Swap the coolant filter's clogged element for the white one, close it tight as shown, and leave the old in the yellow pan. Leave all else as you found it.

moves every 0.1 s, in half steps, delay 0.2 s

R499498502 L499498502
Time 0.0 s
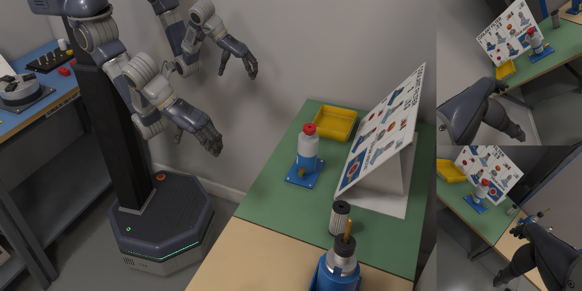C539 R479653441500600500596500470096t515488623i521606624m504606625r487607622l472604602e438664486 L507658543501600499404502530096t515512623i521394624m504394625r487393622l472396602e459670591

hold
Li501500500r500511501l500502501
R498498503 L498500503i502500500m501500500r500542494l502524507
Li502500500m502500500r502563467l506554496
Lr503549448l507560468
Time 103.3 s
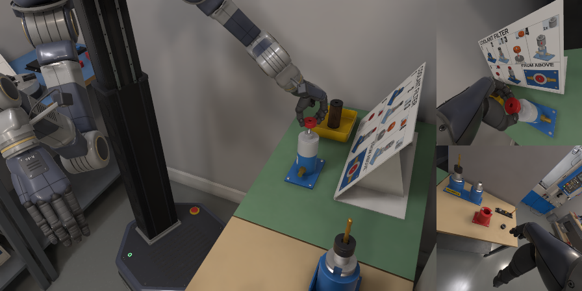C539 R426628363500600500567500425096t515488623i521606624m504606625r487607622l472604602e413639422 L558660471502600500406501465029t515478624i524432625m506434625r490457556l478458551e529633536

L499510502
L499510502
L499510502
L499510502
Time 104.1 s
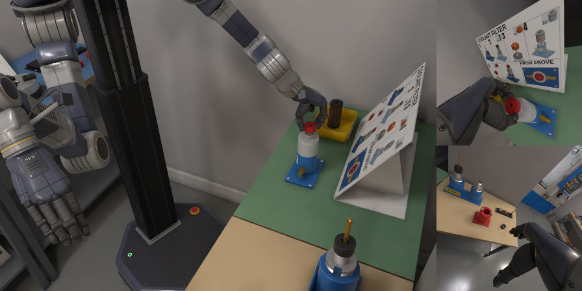C539 R426628363500600500567500425096t515488623i521606624m504606625r487607622l472604602e413639422 L558664471502600500406502465029t515478624i524432625m506434625r490457556l478458551e527634537

L500500500500546500500e505488545
L501502498500590500500
L500502500499606502500e498468606
L500502500499608502500t502478495m500509497e504450606
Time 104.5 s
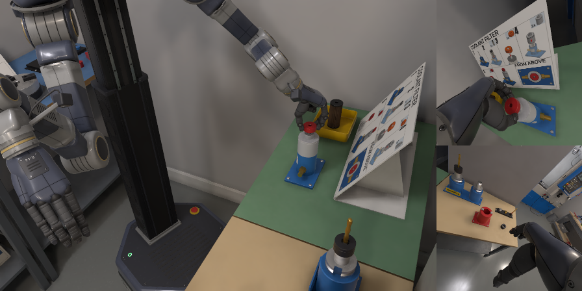C539 R426628363500600500567500425096t515488623i521606624m504606625r487607622l472604602e413639422 L558664471502600500400502498029t514478624i524433625m506434625r490457556l478458551e526632547

L498502499500606500500
L496502499499604502500e522420577
L496502499499596502500
L494502501499586502500
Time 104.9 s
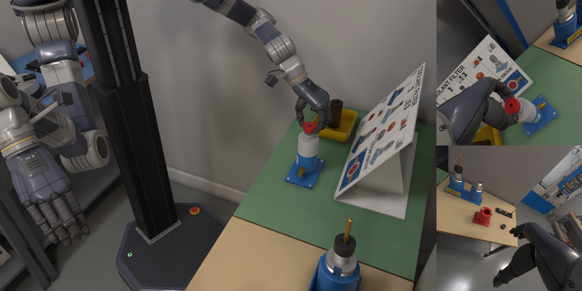C539 R426628363500600500567500425096t515488623i521606624m504606625r487607622l472604602e413639422 L558664470500600499430501571029t515478624i524433625m506434625r490457556l478458551e529618567

L496502502499578502500
L496502502499574502500
L496502502499574502500
L496502502500578500500
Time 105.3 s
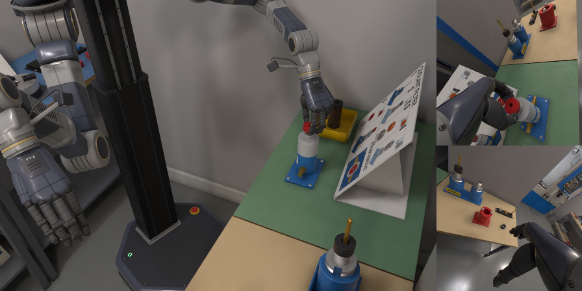C539 R426628363500600500567500425096t515488623i521606624m504606625r487607622l472604602e413639422 L558664470500600499484501599029t515478624i524432626m506434625r490457556l478458551e537603571

L496502502500586500500
L496502502499594502500
L496502502500600503500e539498417
L496502502502606501500
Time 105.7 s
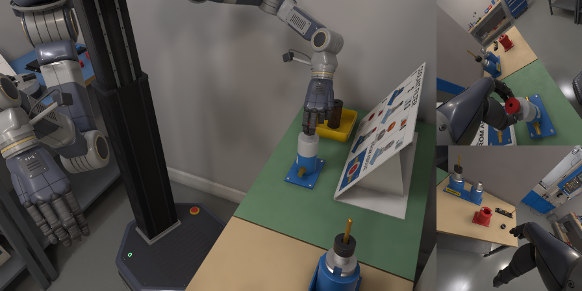C539 R426628363500600500567500425096t515488623i521606624m504606625r487607622l472604602e413639422 L557664470499600499547502589029t515477624i524432626m506434625r490457556l478458551e542604561

L495502504502608501500e538478394
L497502505502608501500
L498502503502608501500e520474389
L498502503501608498500
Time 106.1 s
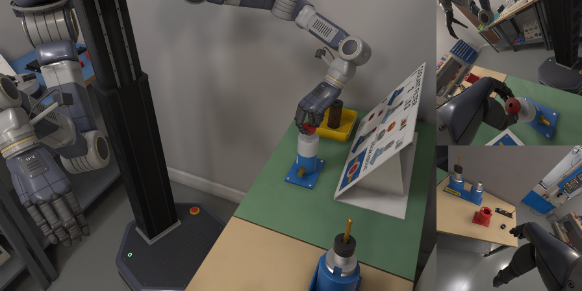C539 R426628363500600500567500425096t515488623i521606624m504606625r487607622l472604602e413639422 L557664471498600500596502527029t515477624i524432626m506434625r490457556l478458551e550600540

L497502505501608498500e504476405
L499502504503598500500
L500500503503558500500
hold
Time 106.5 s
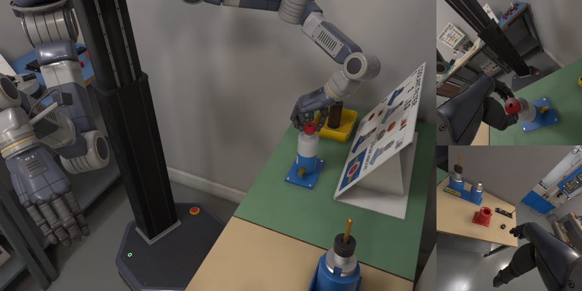C539 R426628363500600500567500425096t515488623i521606624m504606625r487607622l472604602e413639422 L557665471499600501587501451029t515477624i524432626m506434625r490457556l478458551e552594521

L499502504502504501500
hold
hold
L500500503501496498500t501485497i499509498m500507498
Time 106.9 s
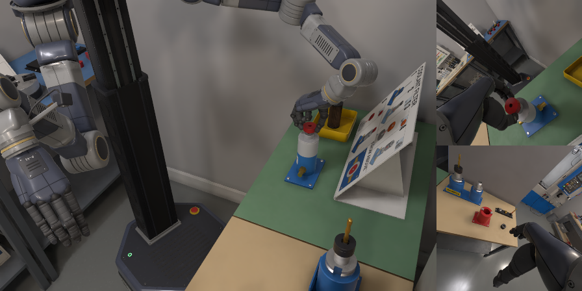C539 R426628363500600500567500425096t515488623i521606624m504606625r487607622l472604602e413639422 L557664471498600501583502444029t515477624i524432626m506434626r490457556l478458551e551594520

L500498503501486498500t500496499i500503499m500502499
L502498501500454500500t500501500i500499500m500499500e501508523
L502500501500420500500t501502500i499498500m500498500
L500500503500404500500t501504500i499497500m500498500e498522572
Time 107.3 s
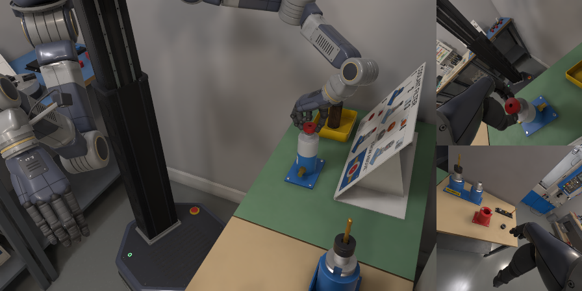C539 R426628363500600500567500425096t515488623i521606624m504606625r487607622l472604602e413639422 L557664471499600501591502458032t514478624i525431626m506432626r490457556l478458551e552595523

L499500502500400500500t501505500i499496500m500496500r500500501
L497498500500400500500t500506500i500493500m500491499r500502503l500500503e487524591
L496498502500402500500t500503500r500502506l500501504
L496498502500402500500m500496499r500501504l501503504e469522596
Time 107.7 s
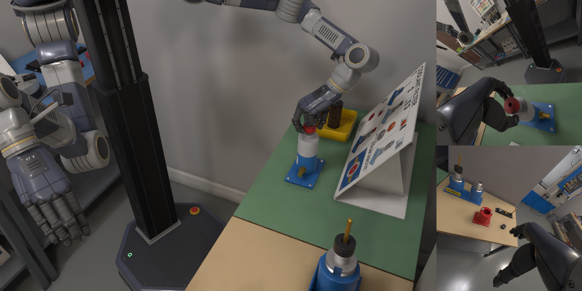C539 R426628363500600500567500425096t515488623i521606624m504606625r487607622l472604602e413639422 L557665471499600501595501532043t515483624i523425626m506426626r490458557l478458552e550600541

L497498500498402499500l501502504
L496498502498402499500r500500502l500500503e463510584
L496498502499404502500l500500503
L499498502499410502500r500500502e474488558
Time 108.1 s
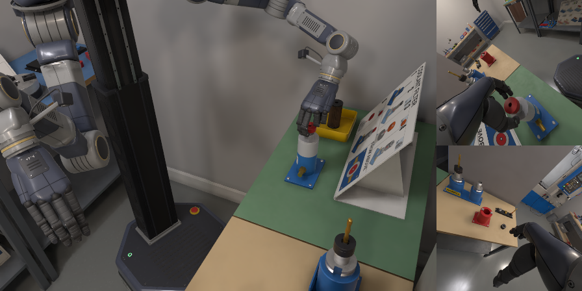C539 R426628363500600500567500425096t515488623i521606624m504606625r487607622l472604602e413639422 L557665471499600500547501588048t515485624i524422626m506422625r490459562l478460557e542603561

L497500500500418500500r500500502e477496540
L496500499500422500500r500500502l501500501e463542525
L496498499498422499500r500500502e455570512
L499498502501420498500
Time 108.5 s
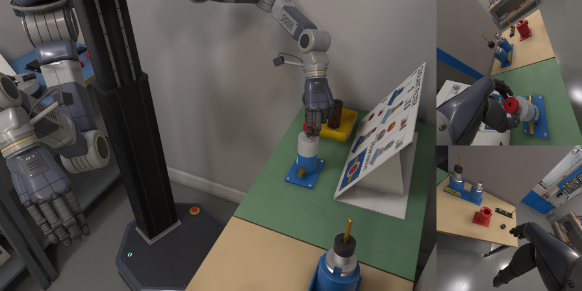C539 R426628363500600500567500425096t515488623i521606624m504606625r487607622l472604602e413639422 L557665471499600499492501600048t515485624i524422626m506422625r490459564l478461559e538602570

L499498502501412498500
L498498499501404498500
L500498500500400500500
L499500502501400498500
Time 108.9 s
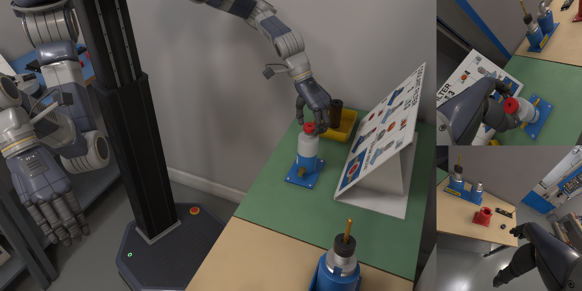C539 R426628363500600500567500425096t515488623i521606624m504606625r487607622l472604602e413639422 L557664470500600498426501568048t515485624i524422626m506422625r490459566l479461560e527623567

L499500502503400500500e494550401
L498502503504400501500
L498504503504402501500e509520394
L496504502502408501500
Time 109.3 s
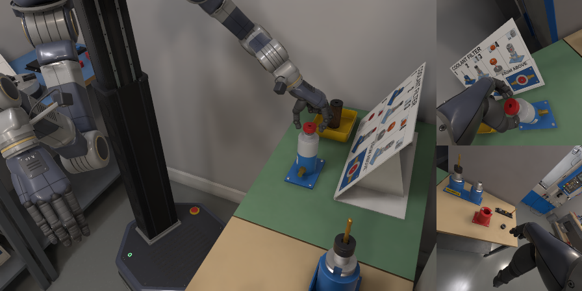C539 R426628363500600500567500425096t515488623i521606624m504606625r487607622l472604602e413639422 L558664470502600498400502498048t515485624i524422626m506422625r490459566l479461560e524635546

L496500502502442501500
L495500504
L497500505503498500500
hold
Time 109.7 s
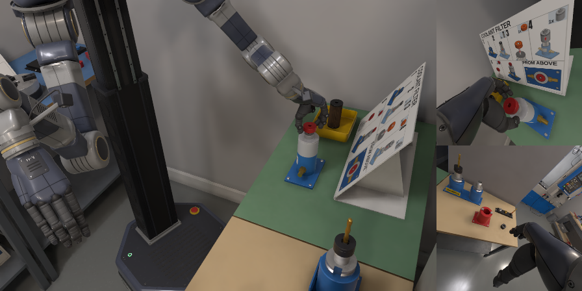C539 R426628363500600500567500425096t515488623i521606624m504606625r487607622l472604602e413639422 L558664470502600499411501455048t515485624i524422626m506422625r490459566l479461560e525636533

Lt500496500i500505499m500504500
L500500503500504500500t500488500i500513499m500511500
L500500503500514500500t500488500i500512500m500511500
L500498503500546500500t500489500i500506500m500510500e502494546
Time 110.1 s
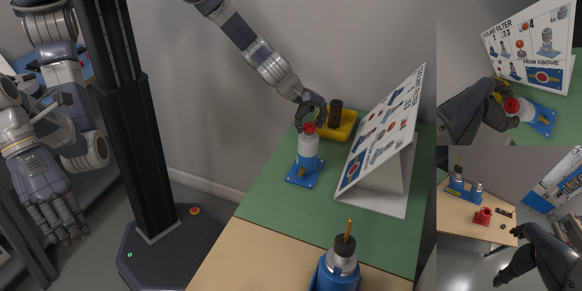C539 R426628363500600500567500425096t515488623i521606624m504606625r487607622l472604602e413639422 L558664470502600500410502456038t515480624i524428625m506427625r490459566l479461560e525636534

L499498502499580502500t500497499i499500499m500499499
L498500503499596502500t501488496i499504498m500502497r500500497l500500497e494482596
L498500503500598500500t502480494i499508498m500506497
L499498502500598500500i499509498m500508498r500500497e505456594
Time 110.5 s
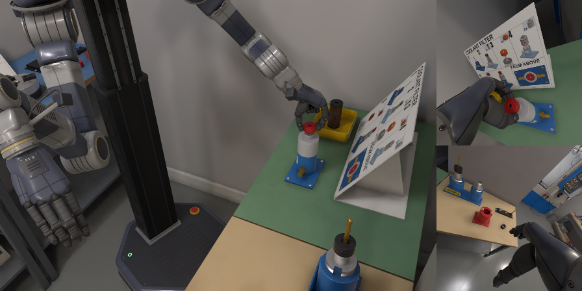C539 R426628363500600500567500425096t515488623i521606624m504606625r487607622l472604602e413639422 L557664470501600499400501508032t515477624i523430625m506429625r490459565l479461559e524634549

L500498503500598500500t500480495i499512498m500510498r500500497l501500498
L499498502497598500500i499512497m500510497l501499498e527424573
L498500503499598502500r500500497l501499498
L498500503499590502500l500500498
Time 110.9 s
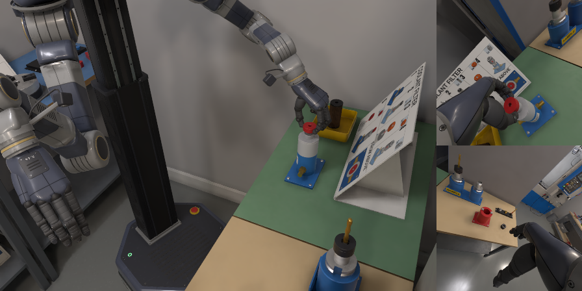C539 R426628363500600500567500425096t515488623i521606624m504606625r487607622l472604602e413639422 L557665470501600499433501574030t515476624i524431625m506430625r490460561l479460555e527621568

L500500503499582502500r500499497l500500498
L500500503499578502500
L502500501500578500500r500499498l500499498
L500500500500580500500
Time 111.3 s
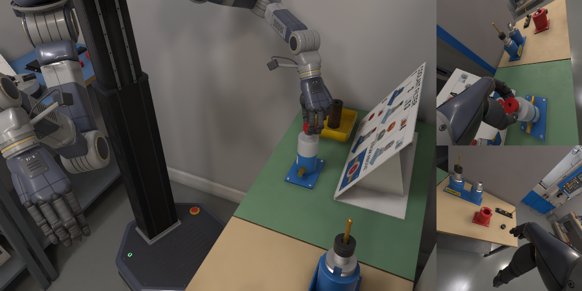C539 R426628363500600500567500425096t515488623i521606624m504606625r487607622l472604602e413639422 L557665471499600499492501600030t515476624i524431625m506430625r490459558l479460553e535606571

L500500500499588502500
L500502500500596503500r499499499l500499499
L500502500502600501500
L500502500500600500500e544476403
